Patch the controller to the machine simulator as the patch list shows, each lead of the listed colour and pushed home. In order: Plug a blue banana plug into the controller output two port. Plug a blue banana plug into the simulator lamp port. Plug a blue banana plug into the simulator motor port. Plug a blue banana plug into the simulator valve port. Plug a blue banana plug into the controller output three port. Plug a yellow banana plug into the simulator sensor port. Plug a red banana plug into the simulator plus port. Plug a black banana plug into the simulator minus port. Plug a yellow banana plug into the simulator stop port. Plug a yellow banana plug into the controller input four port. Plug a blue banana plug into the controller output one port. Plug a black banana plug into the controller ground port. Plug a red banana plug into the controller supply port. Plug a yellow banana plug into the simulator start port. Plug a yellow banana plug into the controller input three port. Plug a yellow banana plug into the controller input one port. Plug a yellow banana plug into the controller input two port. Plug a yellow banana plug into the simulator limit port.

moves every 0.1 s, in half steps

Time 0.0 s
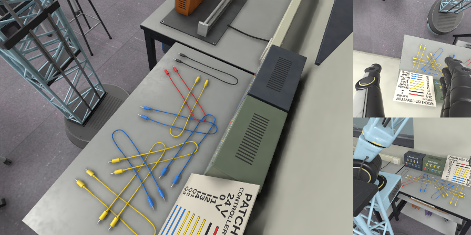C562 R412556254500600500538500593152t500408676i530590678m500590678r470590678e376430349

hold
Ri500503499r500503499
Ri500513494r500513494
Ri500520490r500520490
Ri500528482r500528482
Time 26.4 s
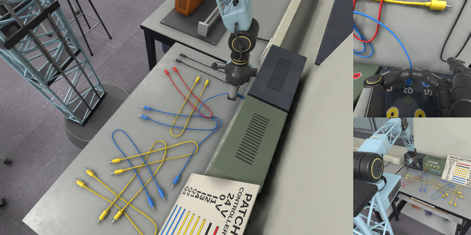C562 R570666366519598492541499591000t500488659i530595676m500506661r470595676e492506396

R506486498t500500497i500517491m500497494r500517491
R508480497t500490499i500521488m500513498r500521488
R509474495t500487500i500522486m500517499r500520488
R499472498t500487502i500517488r500513490
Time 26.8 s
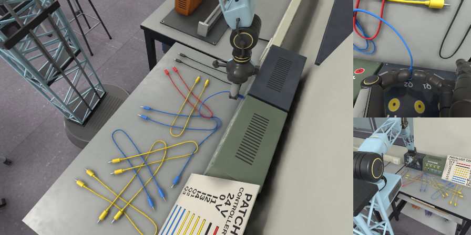C562 R572663365520598492541499591009t500482658i530614665m500514659r470614666e491503396

R485466507t500493500r500509492
R476460511m500503501r500505496
R471460505501498502500r500508493
R467462491502498503500
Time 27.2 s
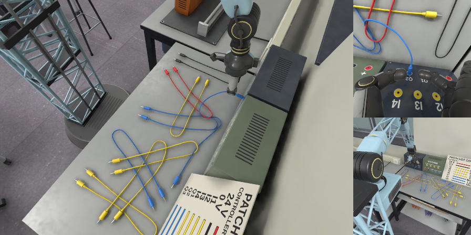C562 R567655367520598492540499592024t500475657i530624658m500523660r470621661e489494396

R455468459504498502500r500504496
R442476434504498502500
R436484413504498502500
R436492403504498502500e458484416
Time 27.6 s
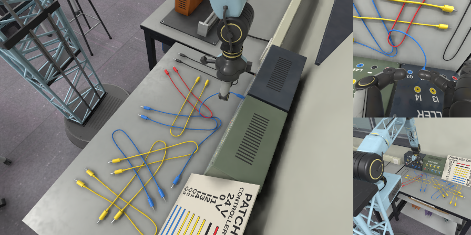C562 R555649354519598494539498592025t500475657i530624658m500523660r470624657e482486383

R438496399504498502500
R439496400504498502500
R438500396501498502500
R441504396501498502500
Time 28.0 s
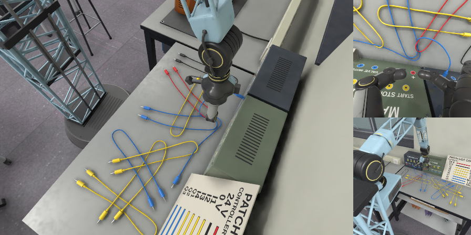C562 R542648332518598497537497593025t500475658i530624658m500523660r470624657e472484364

R442508398503498500500
R444512397503498500500
R442520395503500500500
R445526398503500500500e452536433
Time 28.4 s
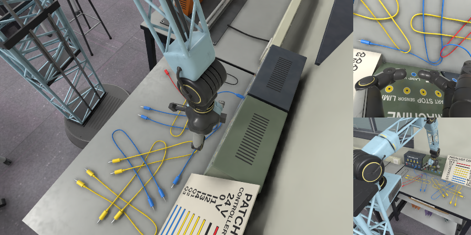C562 R529651309517599499536495593025t500475658i530624658m500523660r470625657e460489346

R447538401
R454546406501500502500
R463560422502502503500
R476566440503502500500
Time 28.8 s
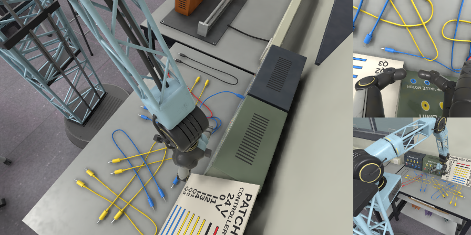C562 R519661289515599501536493593025t500475658i530624658m500523660r470625657e452503334

R487560464502504499500
R496546482500504500500
R501524494
hold
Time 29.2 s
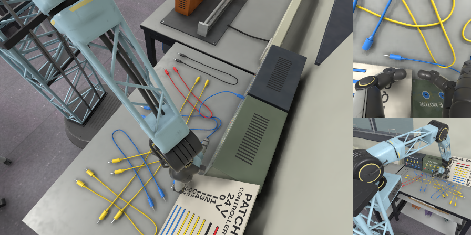C562 R517672284515599502538492592025t500475658i530624658m500523660r470624657e450514331

hold
hold
R500516500
R500530500
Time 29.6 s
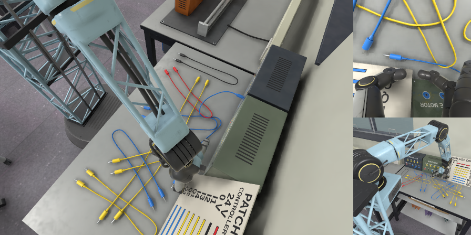C562 R517673284515599502538493592025t500475658i530624658m500523660r470625657e450515331

R498530501
R498518501
R497508502
R491504505
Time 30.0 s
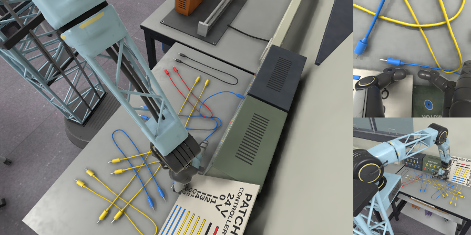C562 R517677284515599502538493592025t500475658i530624658m500523660r470625657e451519330

R480502511
R473498514
R471498518
R472500520
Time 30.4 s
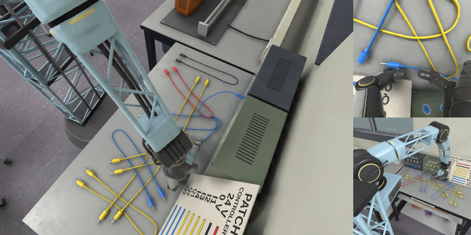C562 R512677287516599501538493592025t500475657i530624658m500523660r470625657e449515329

R472502520
R474498516
R483488508
R494482502500504500500
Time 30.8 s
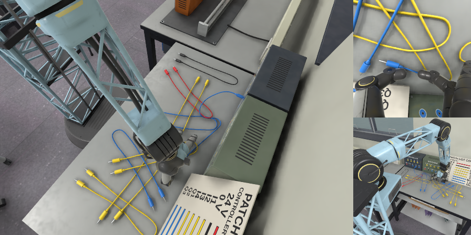C562 R507677290516599501538493592025t500475657i530624658m500523660r470625657e447511329

R494484499502520499500
R490488497502538496500
R488488497502546496500
R486490498502546496500
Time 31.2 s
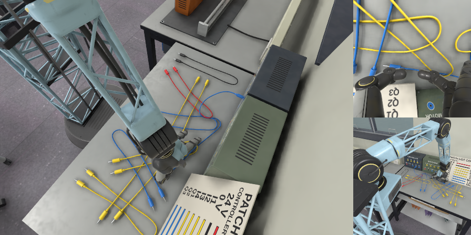C562 R505674290518598498559491580025t500475657i530624658m500523660r470625657e447506330

R486490498502546496500
R488490497502546496500
R488490497502546496500
R488490497502542496500
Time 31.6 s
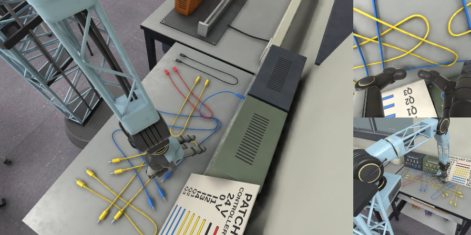C562 R502672289520598493583487554025t500475657i530624658m500523660r470625657e449502332

R492494499500526497500
hold
R498500501500500500500
hold
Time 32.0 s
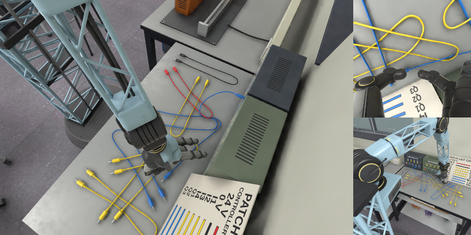C562 R501671289520598491589486544025t500475657i530624658m500523660r470625657e449500333

R500500500
hold
hold
hold
R495492504500490500500m500499500
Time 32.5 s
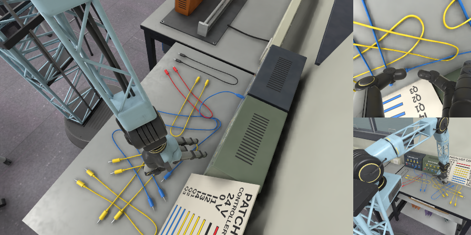C562 R501671289520598491588486545025t500475657i530624658m500523660r470625657e449500333

R491486505501476502500e483486491
R488480504502464503500
R489478506502456503500t500501500
R492478503502448503500
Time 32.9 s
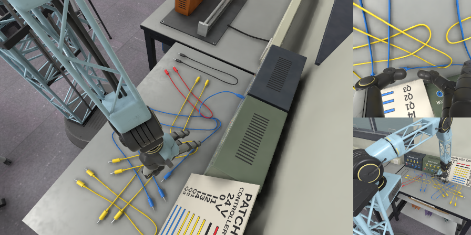C562 R498667290520598498571487569023t500475657i530624658m500522660r470625657e444497330

R496480501504444505500
R499486496502444506500
R505492496502444506500
R506494495501444504500
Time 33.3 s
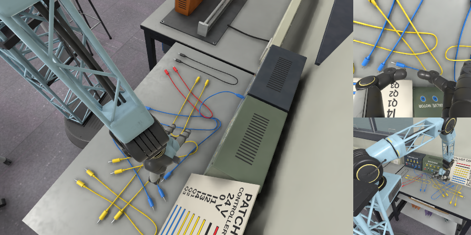C562 R499664290515599506541488591023t500476657i530624658m500522660r470625657e439498326

R508494494501444504500
R511496494499444506500e503520498
R511498494499444506500e508520501
R511502494498444504500
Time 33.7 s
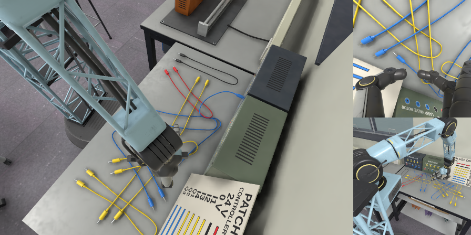C562 R501663289507599511493489599023t500476657i530624658m500522660r470625657e438503324

R509504493495444504500
R511506494495444504500
R512508496497444505500
R509514495497444505500
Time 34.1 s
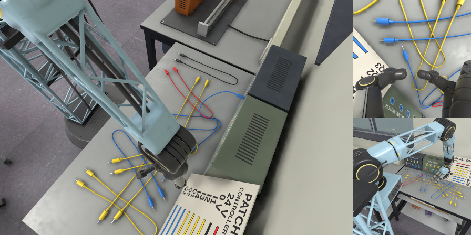C562 R503665287499600510452491587023t500476657i530624658m500522660r470625657e440508324

R509520498497444502500
R509524498496448501500e491536489
R504528499496454501500e478540482
R502526499496466501500e476536483
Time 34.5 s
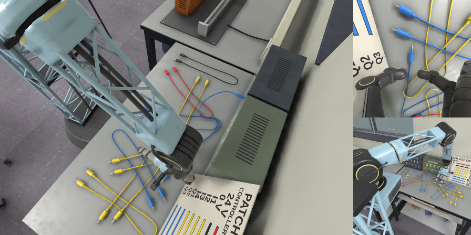C562 R504670287494600506423492563023t500476657i530624658m500522660r470625657e438516322

R500522500497476500500e484530487
R501526502497488500500e491530492
R501532502e503528500
R500522500
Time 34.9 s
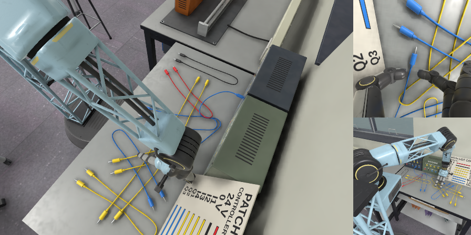C562 R504676287494600504418492556023t500476657i530624658m500522660r470625657e437523320

R500506500
R498500501
hold
hold
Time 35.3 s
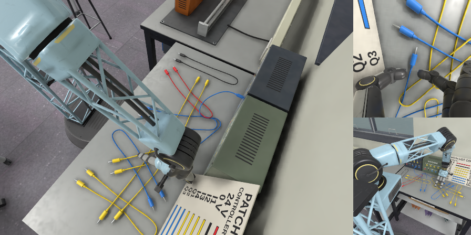C562 R504676287494600504418493557023t500476657i530624658m500522660r470625657e437523321

hold
R500502500
R500506500
R500510500
R500512500
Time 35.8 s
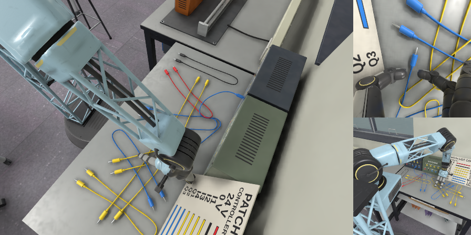C562 R504678287494600504418493557023t500476657i530624658m500522660r470625657e437525321

R500512500
R500512500
R500508500
R500500500
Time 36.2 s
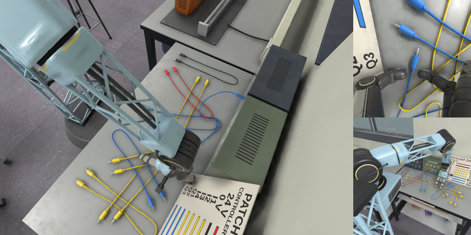C562 R504680287494600504418493557022t500476657i530624658m500522660r470625657e437527321

Rt500499501
R498500501
Rt500499502
hold
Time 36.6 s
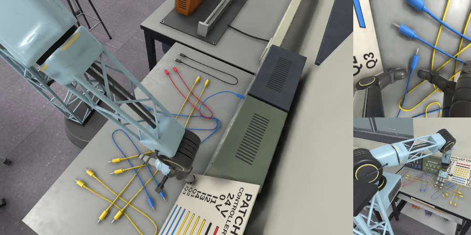C562 R504679287494600504418493557023t500476658i530624658m500522660r470625657e437526321

hold
Rt500500501m500499500
Rt500504500m500495500
Rt500505500
Rm500495500
Rt500503500m500495500
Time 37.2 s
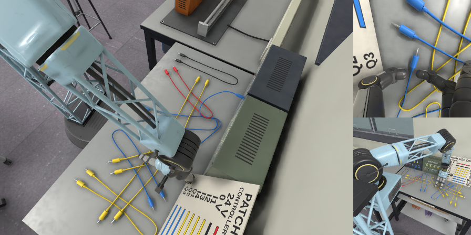C562 R504679287494600504418493557014t500480658i530624658m500518660r470625657e437526321

Rt500503500m500495500
Rt500503500m500495500
Rt500504500m500495500
Rt500504500m500495500
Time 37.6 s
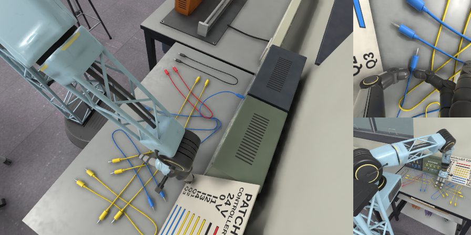C562 R504679287494600504418493557006t500483658i530624658m500512660r470625657e437526321

Rt500504500m500495500
Rt500504500m500496500
Rt500504500m500496500
Rt500504500m500494500
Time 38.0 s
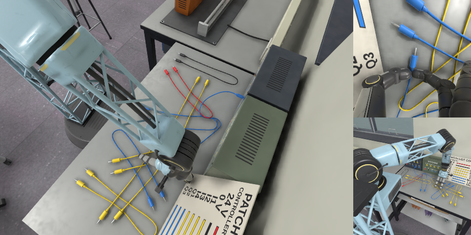C562 R504679287494600504418493557000t500486658i530624658m500508661r470625657e437526321

Rt500505500m500494499
Rt500502499m500496498
Rt500508495i500499501m500487491r500496504
Rt500513491i500495504m500479485r500493506
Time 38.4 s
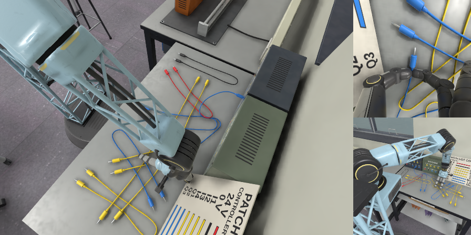C562 R504679287494600504418493557000t500487659i530623658m500507662r470624657e437526321

R498496501t500515490i500491507m500475482r500493506
R498490501500498500500i500491507m500476483r500492506
R497488502500488500500i500492506r500492506e487492493
R497492505500476500500i500492505r500492506e475504484
